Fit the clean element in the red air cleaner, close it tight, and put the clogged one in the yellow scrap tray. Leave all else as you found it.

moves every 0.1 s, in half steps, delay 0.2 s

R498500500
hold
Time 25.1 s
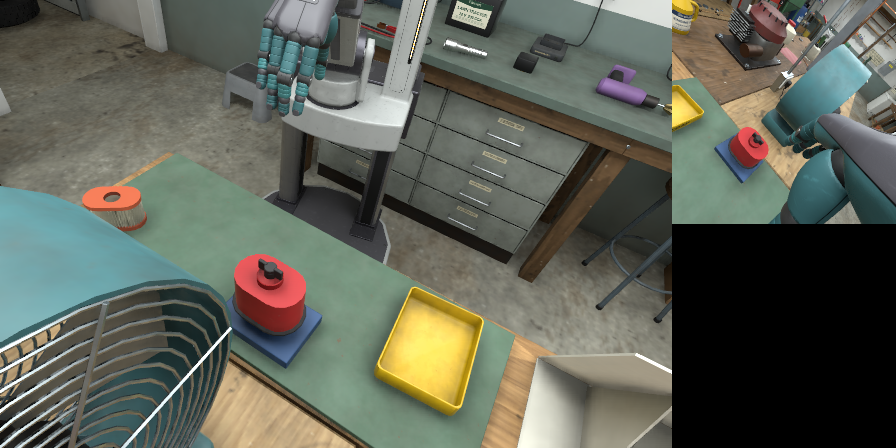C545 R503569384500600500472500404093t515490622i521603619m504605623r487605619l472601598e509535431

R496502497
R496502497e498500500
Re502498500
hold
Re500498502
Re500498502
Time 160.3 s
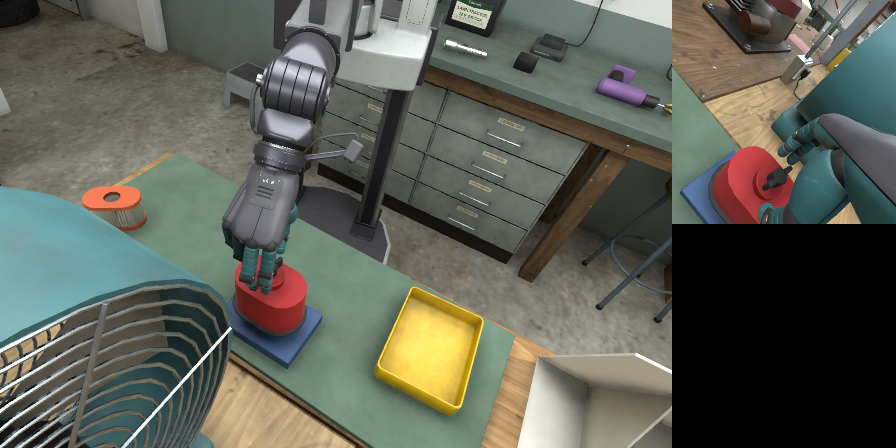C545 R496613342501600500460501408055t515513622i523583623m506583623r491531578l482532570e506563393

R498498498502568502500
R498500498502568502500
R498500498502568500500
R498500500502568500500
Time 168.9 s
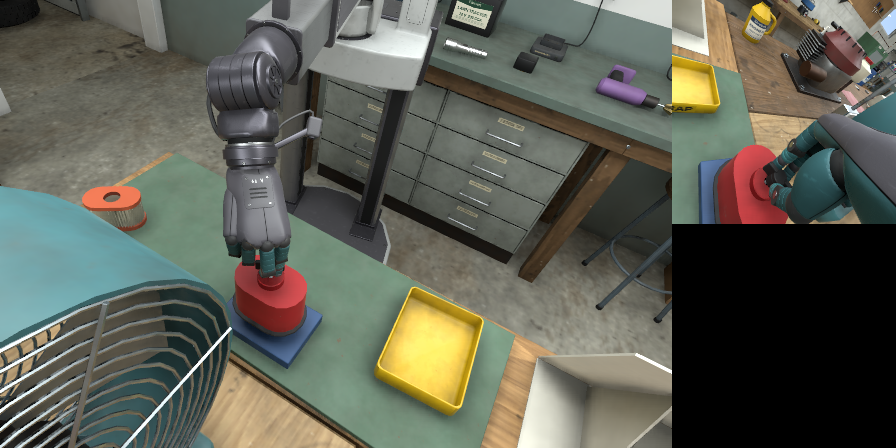C545 R496611341500600500534500406008t513535622i524559622m507557623r492529564l483531557e489562391

R498502502500462498500
R498500502502462498500
R498500502502462498500
R498502500502462500500
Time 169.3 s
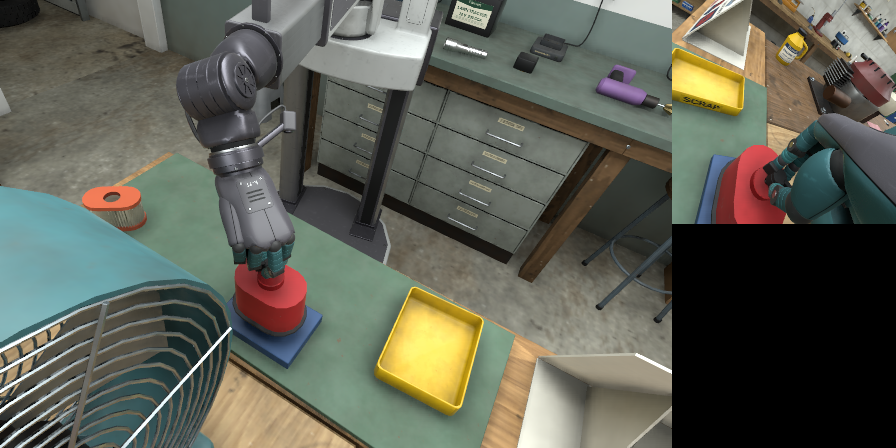C545 R496611341500600499559500419008t514535622i524559622m507557623r492529564l483531557e483562386

R498502500500462500500
R498502500500462498500
R498502500502462498500
R498502498502462500500
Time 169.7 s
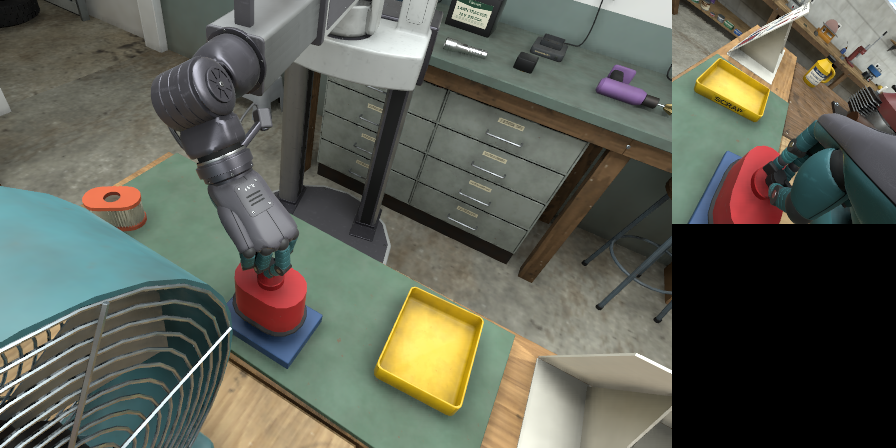C545 R496611341500600499579499438008t514535622i524559622m507557623r492529564l483531557e478562380

R498500498500462500500t504519492
R498500500500468500500
R498502500502478500500
hold
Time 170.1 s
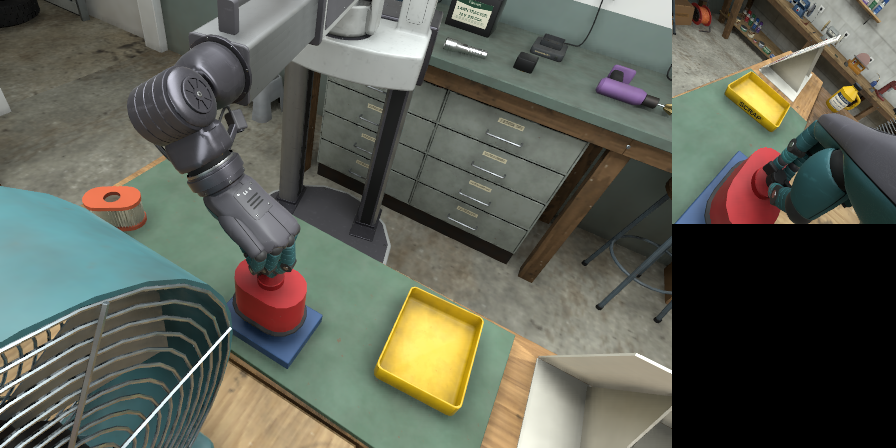C545 R496611341500600499592500461008t515534622i524559622m507556623r492529564l483531557e475562373

R498500500500496498500
hold
R498502500500500500500
R500500500
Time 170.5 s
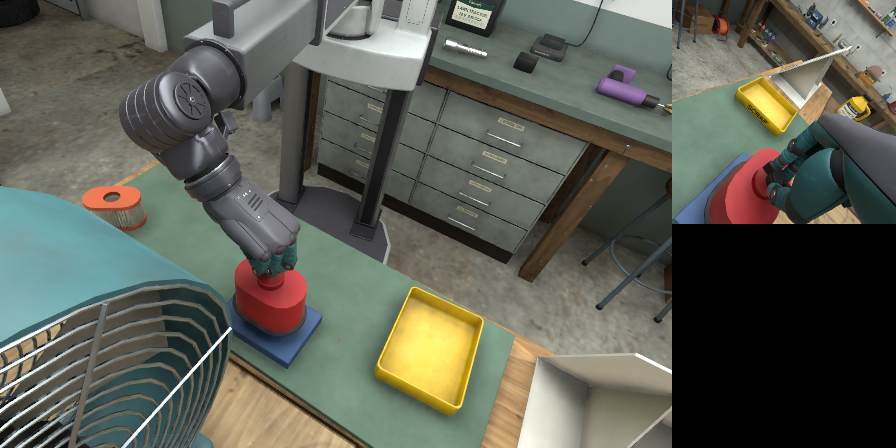C545 R496611341501600500594499466008t515534622i524559622m507556623r492529564l483531557e475562371

R500498498
R498494498
R498490500
R498488502
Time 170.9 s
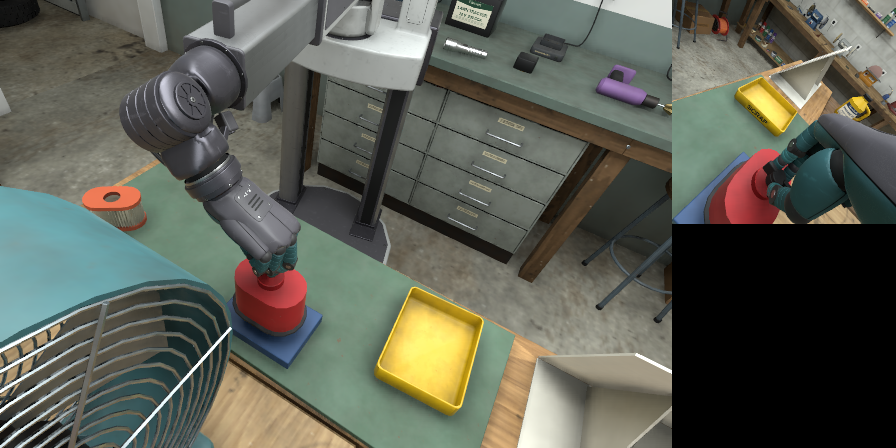C545 R496611341500600500594500466008t515534622i524559622m507556623r492529564l483531557e475562371

R498486502500502500500
R500484500500508500500
R500484500500516500500
R500482500500524500500
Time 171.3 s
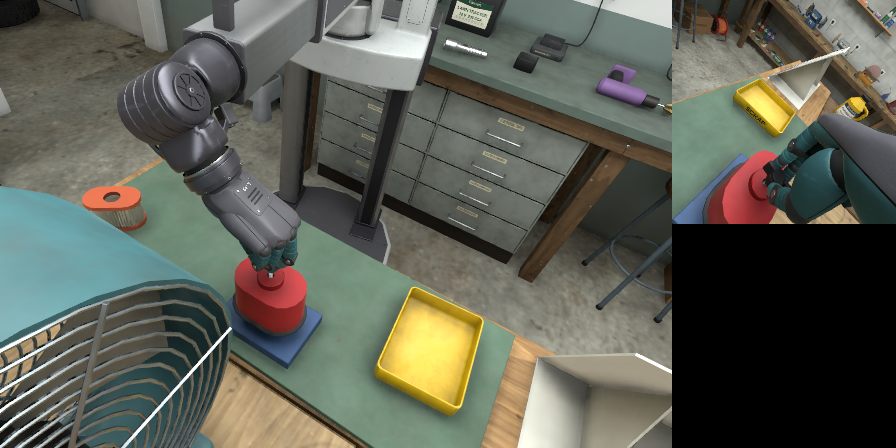C545 R496608341500600500593500463008t515534622i524559622m507556623r492529564l483531557e475559372

R500480502500530500500
R505480505500534500500
R514486514500536500500
R523494522500536500500
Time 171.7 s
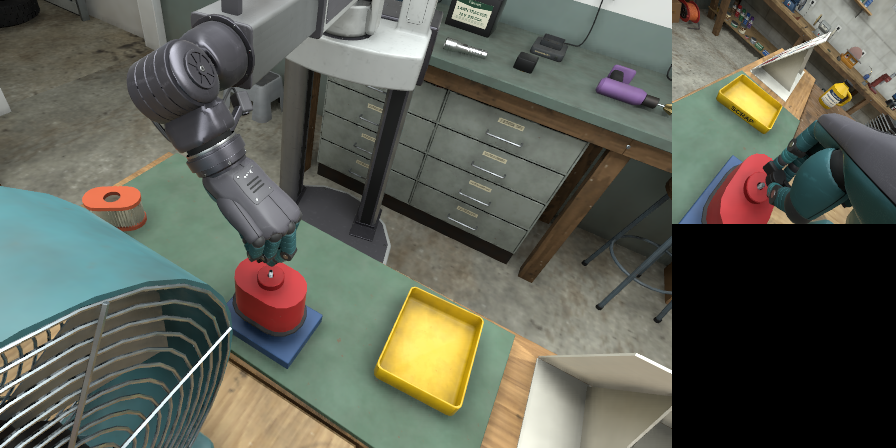C545 R496604342500600500584500445008t515534622i524559622m507556623r492529564l483531557e478556378

R526500526500536500500
R530502529500534500500
R530504529500534500500
R530504529500536500500
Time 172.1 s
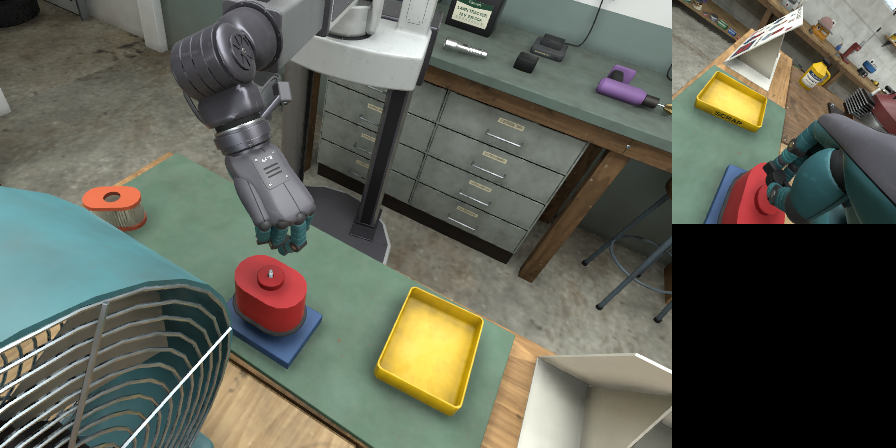C545 R502604347500600500567500425008t515534622i524559622m507556623r492529564l483531557e486556389

R528504529498536500500
R530504529498536500500
R528506529500534500500
R530508527500534500500
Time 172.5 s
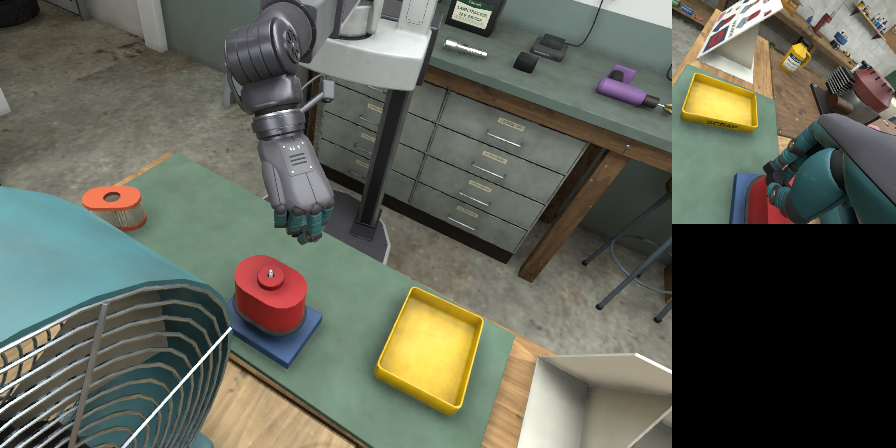C545 R508605353500600500545499411008t515534622i524559622m507556623r492529564l483531557e497557401

R530512527500536500500
R530516527500536500500
R531522525500534500500
R529530525502534500500
